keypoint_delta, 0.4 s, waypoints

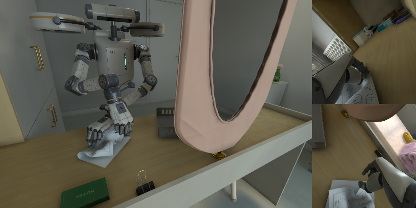R -133 343 546, -17 97 17, 70 24 -67, 10, tips 15 29 124, 15 65 125, 6 43 74, -10 41 66, -21 39 60. L -286 424 563, -22 90 -37, 45 43 78, 0, tips 16 -46 122, 25 -50 125, 6 -49 125, -10 -43 56, -22 -42 51. Camera 438, 1 36 93, 100 -2 0

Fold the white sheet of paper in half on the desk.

R501501499502500499496498505t500499500i500500500m500500500r500500500l500500500 L500492501503503505499500498t500495497i497507497m499505497r500500500l500501500
